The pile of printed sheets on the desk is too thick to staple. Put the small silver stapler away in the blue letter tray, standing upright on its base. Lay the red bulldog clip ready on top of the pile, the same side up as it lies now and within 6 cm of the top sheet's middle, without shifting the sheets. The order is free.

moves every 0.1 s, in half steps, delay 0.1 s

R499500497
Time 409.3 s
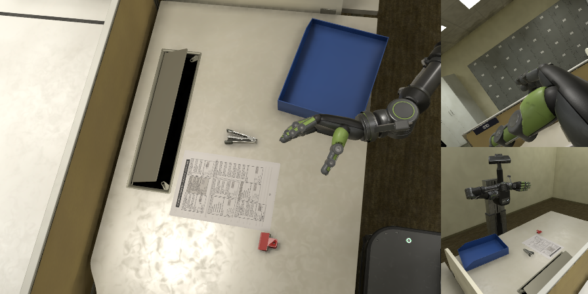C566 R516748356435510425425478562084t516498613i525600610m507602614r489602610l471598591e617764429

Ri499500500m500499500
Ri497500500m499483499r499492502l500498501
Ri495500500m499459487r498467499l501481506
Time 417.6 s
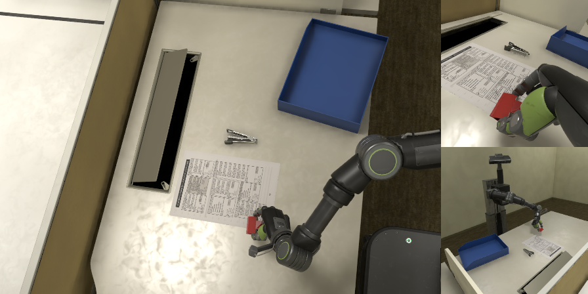C566 R483852351450586503505500600029t516518613i518577613m506550561r488548555l474546551e558780368

R434496596500464500500
R434496596500464500500
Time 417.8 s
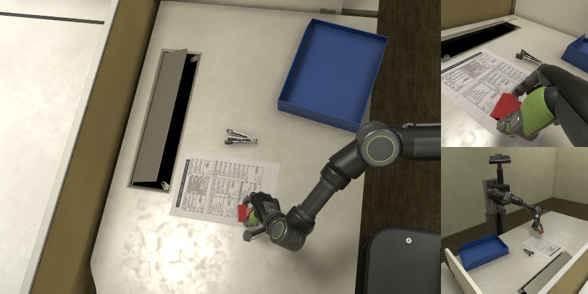C566 R476852361450587497493500600029t516518613i518577613m506550561r488548555l474546550e558779375

R437500591499464502500
R445518581499468502500
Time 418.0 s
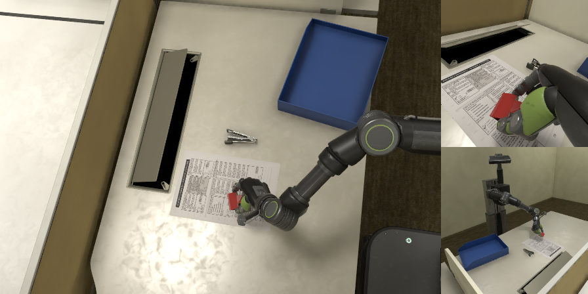C566 R470852370451587490481500598029t516518613i518577613m506550561r488548555l474546550e559779381

R458538564499476502500
R475552539502486501500
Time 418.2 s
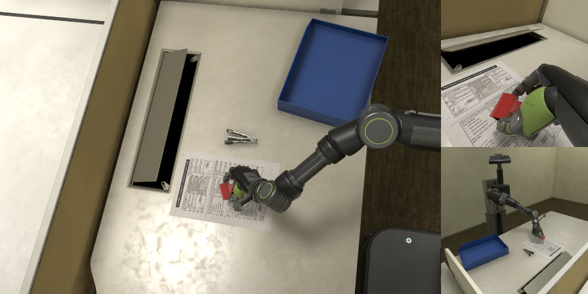C566 R465856377452586486472500596029t516518613i518577613m506550561r488548555l474546550e560782383

R489550515502492501500
R498538499
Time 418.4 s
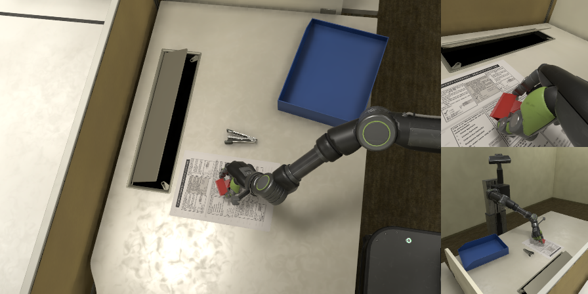C566 R464861379452587485469500595029t516518613i518577613m506550561r488548555l474546550e560786382

R501520498t501509499i500491500
R501508498t500502500i500497500
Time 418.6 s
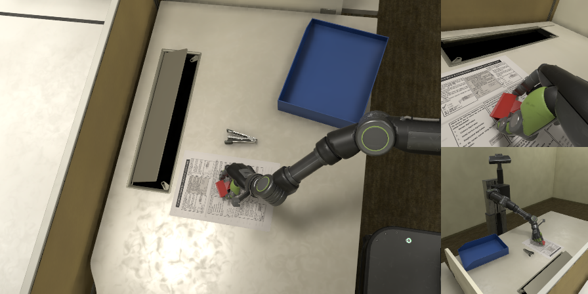C566 R463864379452586484469500595030t516518613i518577613m506550561r488548555l474546550e560788382

Rt500499500i500501500
Rt500499500
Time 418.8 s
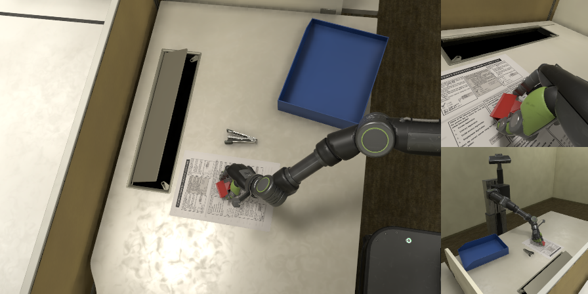C566 R463864379452586484469500595031t516517613i517578613m506550561r488548555l474546550e560788381

Rt500499500i500501500
Rt500498500i500502500
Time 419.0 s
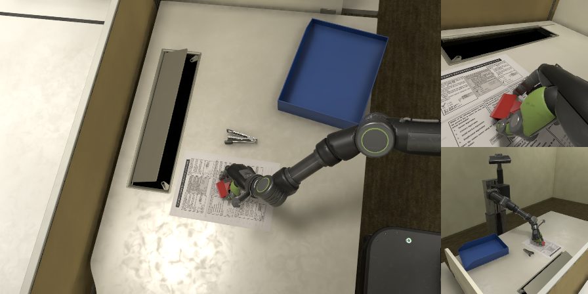C566 R463864379452586484469500595033t516516613i518579613m506550561r488548555l474546550e560788381

Rt500494500i500507499m500500502r500500501l500500501
Rt500493500i499509499m500500503l500499503
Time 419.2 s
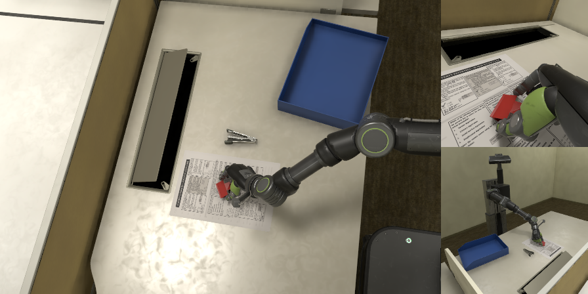C566 R463864379452586484469500595035t516514613i518581613m506550562r488548556l474546551e560788381

Rt500495500m500500505r500499505l500499505
Rt500498500i499506499m500500505r500499503l500499503
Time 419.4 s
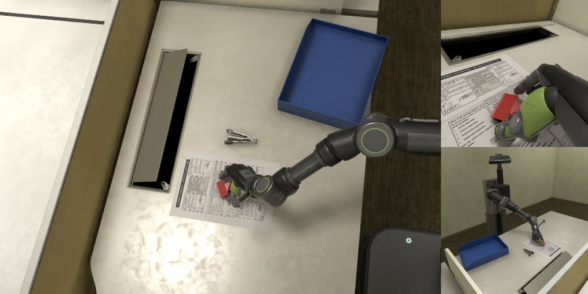C566 R463864379452586484469500595042t516510613i517586612m506550564r488547557l474545553e560788381

Rm500500505r500498504
Rm500500504r500500504l500499503
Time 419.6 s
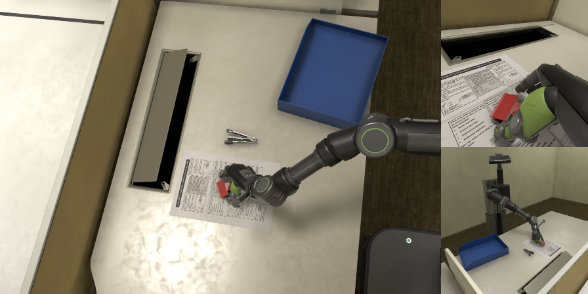C566 R463864379452586484469500595044t516509613i517589612m506550568r488546560l474545555e560788381

Rr500500504
hold
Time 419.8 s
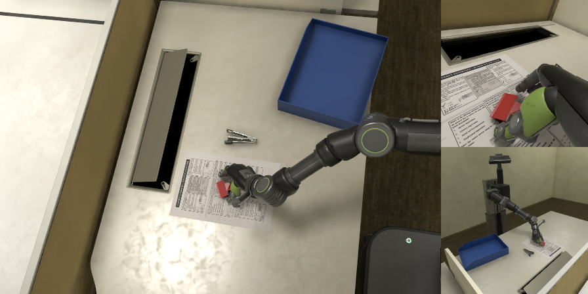C566 R463864379452586484469500595044t516509613i517589612m506550570r488546562l474544557e560788381

Rm500500501l500500501
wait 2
R504482500
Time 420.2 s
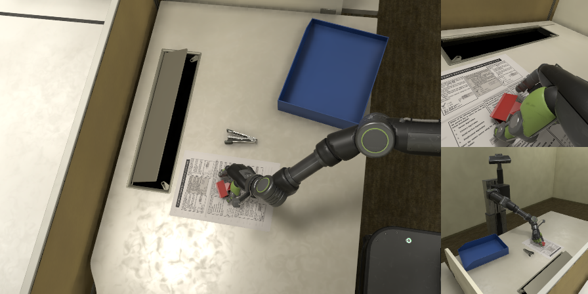C566 R463864379452586484469500595044t516509613i517589612m506550571r488546563l474544558e560788381

R508462502t500501500i500497500
R517438515497502501500t500507500i500495501
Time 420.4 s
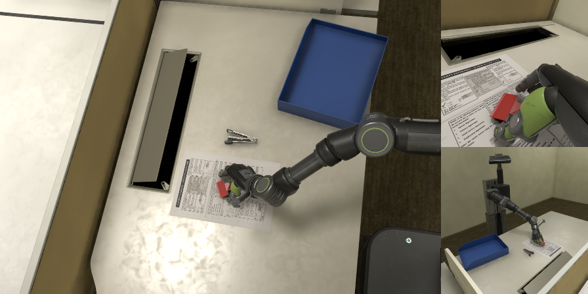C566 R464862379452586485469500595044t516509613i517589612m506550571r488546564l474544558e560785383

R528430531493504500500t500509500i500497500
R545446557488506500500t500508500
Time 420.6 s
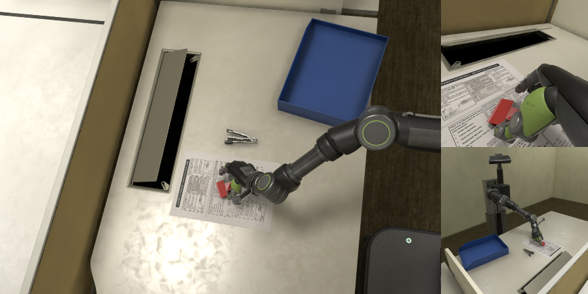C566 R465856381452586484470501595039t516513613i517586612m506550571r488546564l474544558e561779389

R557476577486508501500t500501500i500495501
R562500592484510500500t500501500
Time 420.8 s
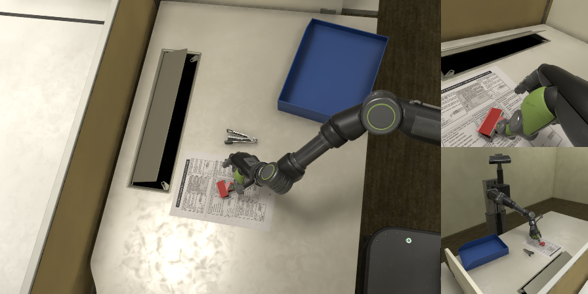C566 R470851387451585482472504596033t516517613i517583613m506550571r488546564l474544558e565774397

R563508595481510501500t500498500
R564512593481510501500t500502499i500496500m500500499e562496580
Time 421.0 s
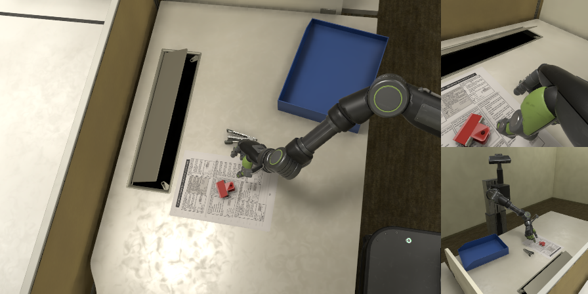C566 R476852396450584479475510596032t516517613i517581613m507550571r488546564l474544558e571772405

R563512590481510501500t500501500i500501500m499500500
R559510586484510500500t501503500i500499500m499500500
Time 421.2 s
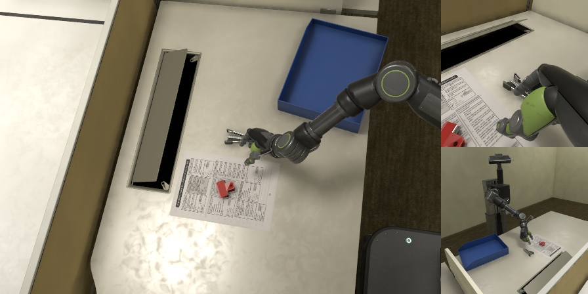C566 R482853405449582475478516596031t516518613i517579613m506550570r488546564l474544558e577772413

R551508574487510499500t500508499i500496500m500500499r500500498l500500499
R540506558488508500500t500502500i500499500m501500500r499500500l500500501
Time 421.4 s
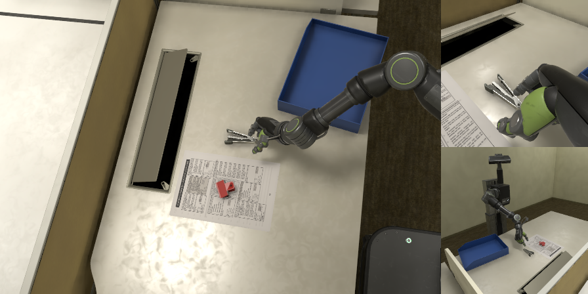C566 R488854413448580472482521596030t516519613i517580613m506550570r488546563l474544558e583772417

R530506541t500499500i500503500r500500501l500500501
R515502523497502501500m500500501r500500501
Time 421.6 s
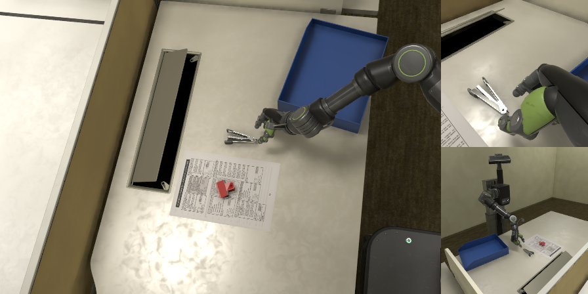C566 R491855419447579470484525595026t516522613i517578613m507550570r488546563l474544558e586772420

R507500509
hold
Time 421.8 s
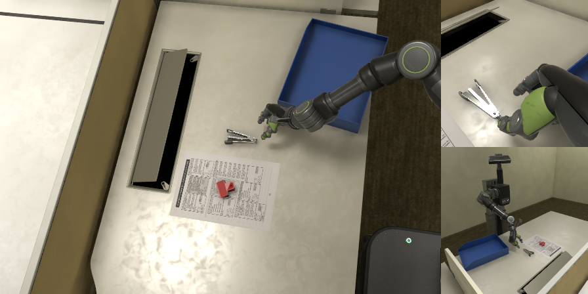C566 R493855421447579470484526595030t516520613i517581613m507550571r488546564l474544558e587772420

hold
hold
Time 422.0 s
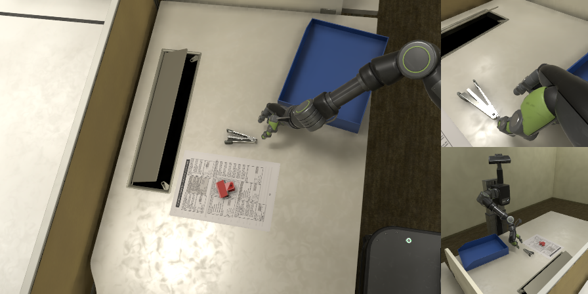C566 R493856421447579470484526595030t516519613i517582613m506550571r488546564l474544558e587772420

R482498494
R461500491
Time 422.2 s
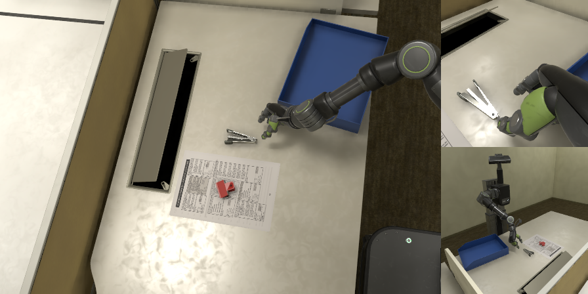C566 R492856421447579470485526595030t516519613i517582613m506550571r488546564l474544558e586773420

R438500487
R426502484
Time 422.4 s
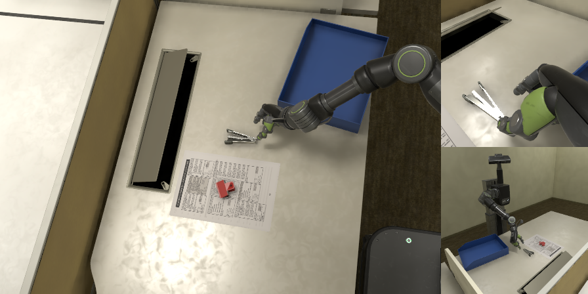C566 R486856420447579470484526595030t516519613i517582613m506550571r488546564l474544558e581774416

R421500484500500500500
R427502483
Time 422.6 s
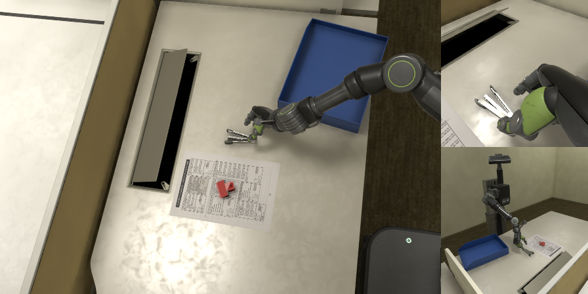C566 R478856419447579470484526595030t516519613i517582613m506550571r488546564l474544558e575776411

R441506486
R458512489
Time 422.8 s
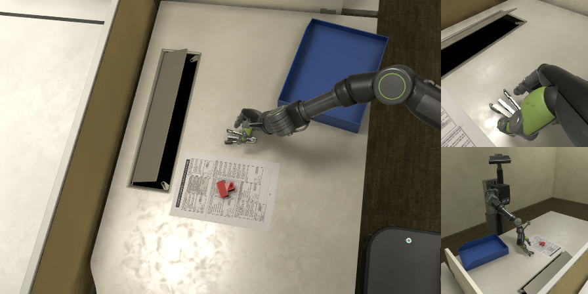C566 R472857417447579470484526595030t516519613i517582613m506550571r488546564l474544558e571780406

R477516496
R492516498
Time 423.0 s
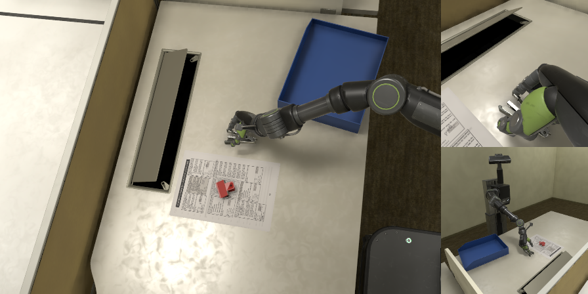C566 R469859417447579470484526595030t516519613i517582613m506550571r488546564l474544558e568783403

R499512497
R501510498
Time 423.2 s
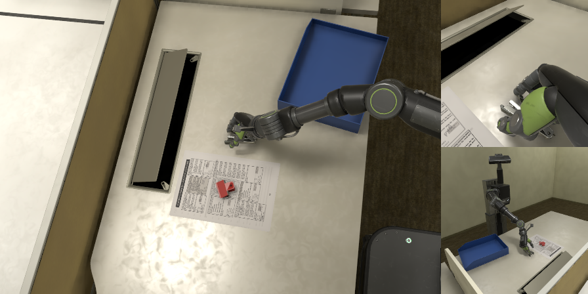C566 R468860417447579470484526595030t516519613i517582613m506550571r488546564l474544558e568784402

hold
Ri499500500
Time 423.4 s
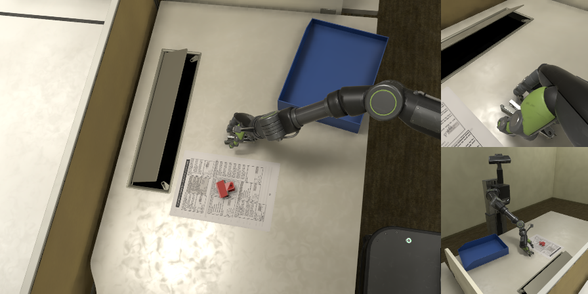C566 R468861417446579470484526595030t516519613i518581613m506550571r488546564l474544558e568785402

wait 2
R503504502
R506504506
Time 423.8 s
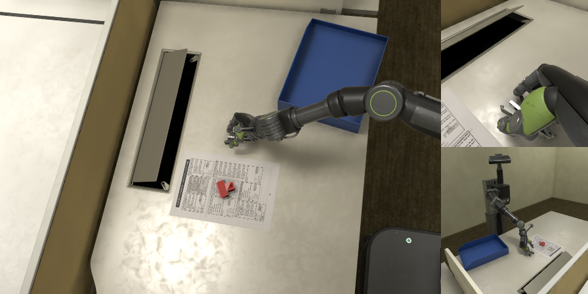C566 R468861417446579470484525595030t516519613i517580613m506550571r488546564l474544558e568785402

R508506510
R508508510
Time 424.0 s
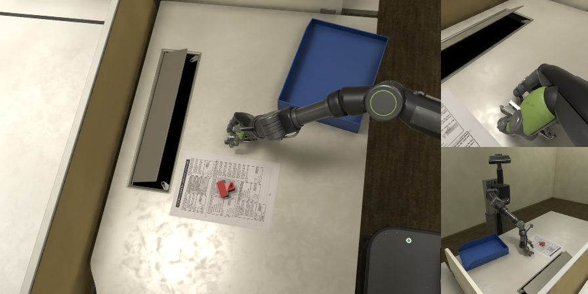C566 R468861418446579470484525595029t516519613i517579613m506550571r488546564l474544558e568785402

R508510510i498502499
R507512509
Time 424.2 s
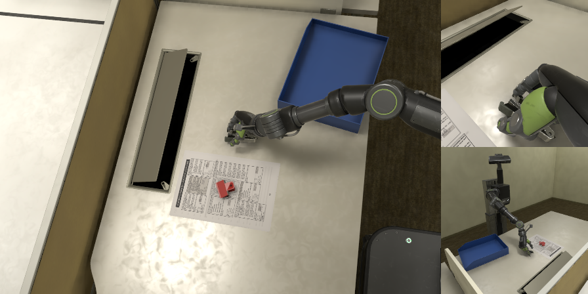C566 R469861419446579470484525596030t516519613i517581613m506550571r488546564l474544558e569785403

R506506510i499501500
R507498511i500502500
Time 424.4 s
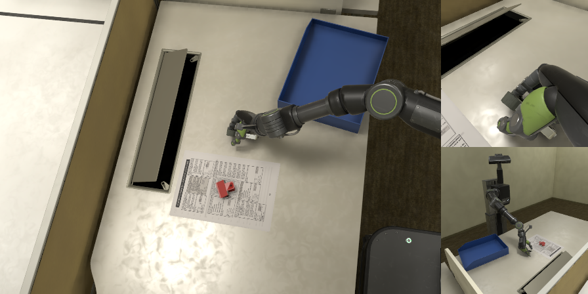C566 R470863420447579470484526595029t516519613i517579613m506550571r488546564l474544558e569786403

R507496509
hold
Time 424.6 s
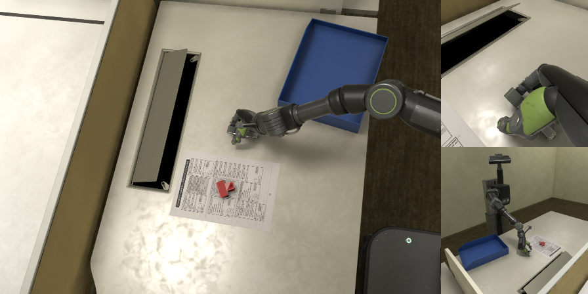C566 R470863421447579470485526595030t516519613i517581613m506550571r488546564l474544558e569786404

hold
hold
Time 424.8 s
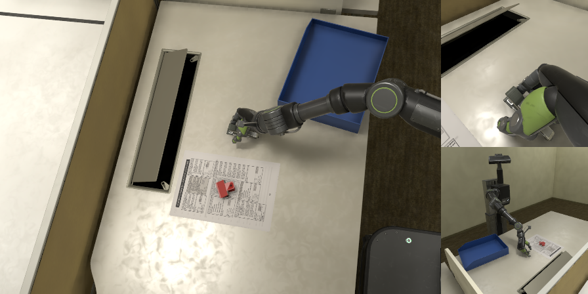C566 R470863422447579470484526595030t516519613i517581613m506550571r488546564l474544558e569786404

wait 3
R502496497
hold
hold
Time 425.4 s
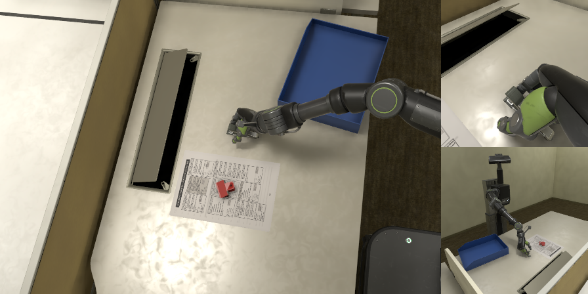C566 R470863421447579470484526595030t516519613i517581613m506550571r488546564l474544558e569786404

hold
R506496497503508499500
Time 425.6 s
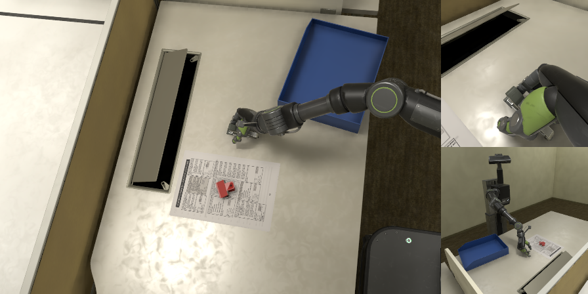C566 R470862422447579470485526595030t516519613i517581613m506550571r488546564l474544558e569786404

R512492495506518501500
R515490495511528502500
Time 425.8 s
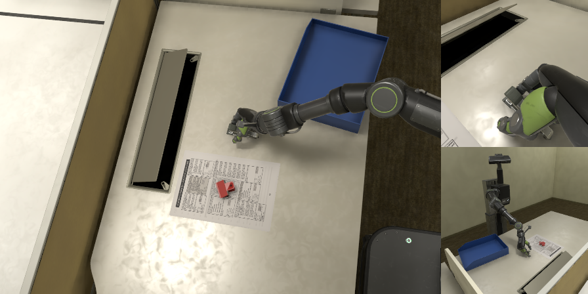C566 R471862422445580474490524596030t516519613i517581613m506550571r488546564l474544558e569784404

R516490496511532502500
R517494494512534500500
